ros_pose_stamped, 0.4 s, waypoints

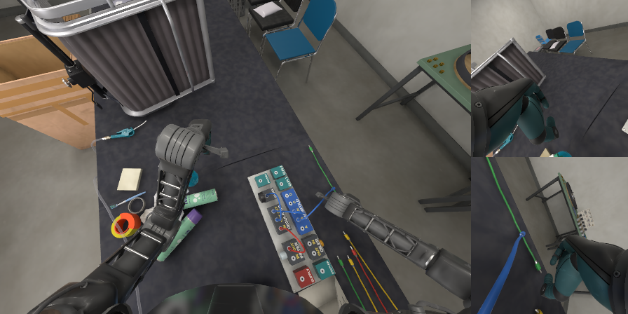R 260 -520 99, -39 -27 -88, 58 -82 0, 11, tips 17 29 106, 17 66 108, 6 44 75, -10 41 66. L 450 91 419, 0 0 -100, -100 0 0, 11, tips 18 -28 106, 18 -65 107, 6 -43 75, -10 -41 66. Base. Head 0 69. Camera 216 0 895, 36 0 -93, 0 -100 0
right_pose: {position: {x: 0.2596, y: -0.5203, z: 0.0991}, orientation: {x: 0.924, y: 0.293, z: -0.234, w: 0.074}}
right_gripper: {position: 0.0113}
right_thumb: {thumb_x: 0.0172, thumb_y: 0.0285, thumb_z: 0.1062}
right_index: {index_x: 0.0173, index_y: 0.0661, index_z: 0.1079}
right_middle: {middle_x: 0.0060, middle_y: 0.0435, middle_z: 0.0746}
right_ring: {ring_x: -0.0099, ring_y: 0.0406, ring_z: 0.0662}
left_pose: {position: {x: 0.4505, y: 0.0908, z: 0.4191}, orientation: {x: -0.707, y: 0.707, z: 0.000, w: 0.000}}
left_gripper: {position: 0.0108}
left_thumb: {thumb_x: 0.0175, thumb_y: -0.0284, thumb_z: 0.1063}
left_index: {index_x: 0.0176, index_y: -0.0654, index_z: 0.1074}
left_middle: {middle_x: 0.0062, middle_y: -0.0431, middle_z: 0.0746}
left_ring: {ring_x: -0.0101, ring_y: -0.0408, ring_z: 0.0658}
base: {forward: 0.0000, left: 0.0000, turn_left: 0.000}
head: {pan: 0.000, tilt: 1.200}

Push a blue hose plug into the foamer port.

right_pose: {position: {x: 0.2879, y: -0.5292, z: 0.0920}, orientation: {x: 0.982, y: 0.058, z: -0.178, w: 0.011}}
right_gripper: {position: 0.0109}
right_thumb: {thumb_x: 0.0173, thumb_y: 0.0286, thumb_z: 0.1063}
right_index: {index_x: 0.0172, index_y: 0.0658, index_z: 0.1079}
right_middle: {middle_x: 0.0055, middle_y: 0.0438, middle_z: 0.0753}
right_ring: {ring_x: -0.0099, ring_y: 0.0402, ring_z: 0.0657}
left_gripper: {position: 0.0113}
left_thumb: {thumb_x: 0.0172, thumb_y: -0.0278, thumb_z: 0.1064}
left_index: {index_x: 0.0176, index_y: -0.0654, index_z: 0.1073}
left_middle: {middle_x: 0.0062, middle_y: -0.0432, middle_z: 0.0747}
left_ring: {ring_x: -0.0101, ring_y: -0.0408, ring_z: 0.0659}
base: {forward: 0.0000, left: 0.0001, turn_left: 0.000}
